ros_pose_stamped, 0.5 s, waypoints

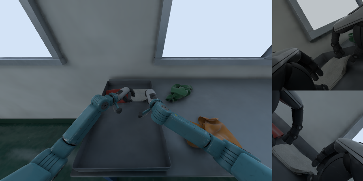R 626 -76 44, 58 5 -82, 81 6 58, 19, tips 15 30 124, 21 64 125, 4 64 125. L 629 27 42, 33 -47 -82, -77 37 -52, 20, tips 15 -29 124, 21 -65 125, 4 -65 125. Base. Head 0 40. Camera 197 0 468, 77 0 -64, 0 -100 0
right_pose: {position: {x: 0.6263, y: -0.0758, z: 0.0435}, orientation: {x: 0.649, y: 0.698, z: 0.224, w: 0.204}}
right_gripper: {position: 0.0187}
right_thumb: {thumb_x: 0.0148, thumb_y: 0.0301, thumb_z: 0.1242}
right_index: {index_x: 0.0212, index_y: 0.0640, index_z: 0.1251}
right_middle: {middle_x: 0.0042, middle_y: 0.0637, middle_z: 0.1249}
left_pose: {position: {x: 0.6287, y: 0.0272, z: 0.0418}, orientation: {x: -0.474, y: 0.827, z: -0.300, w: 0.027}}
left_gripper: {position: 0.0204}
left_thumb: {thumb_x: 0.0150, thumb_y: -0.0293, thumb_z: 0.1241}
left_index: {index_x: 0.0211, index_y: -0.0648, index_z: 0.1251}
left_middle: {middle_x: 0.0042, middle_y: -0.0645, middle_z: 0.1249}
base: {forward: 0.0000, left: 0.0000, turn_left: 0.000}
head: {pan: 0.000, tilt: 0.699}

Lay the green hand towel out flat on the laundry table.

right_pose: {position: {x: 0.6016, y: -0.0669, z: 0.1039}, orientation: {x: 0.634, y: 0.734, z: 0.198, w: 0.143}}
right_gripper: {position: 0.0409}
right_thumb: {thumb_x: 0.0147, thumb_y: 0.0180, thumb_z: 0.1242}
right_index: {index_x: 0.0212, index_y: 0.0752, index_z: 0.1251}
right_middle: {middle_x: 0.0042, middle_y: 0.0741, middle_z: 0.1250}
left_pose: {position: {x: 0.6041, y: 0.0427, z: 0.1024}, orientation: {x: -0.484, y: 0.836, z: -0.260, w: 0.002}}
left_gripper: {position: 0.0407}
left_thumb: {thumb_x: 0.0149, thumb_y: -0.0196, thumb_z: 0.1241}
left_index: {index_x: 0.0213, index_y: -0.0741, index_z: 0.1252}
left_middle: {middle_x: 0.0042, middle_y: -0.0750, middle_z: 0.1250}
base: {forward: -0.0001, left: 0.0002, turn_left: 0.000}
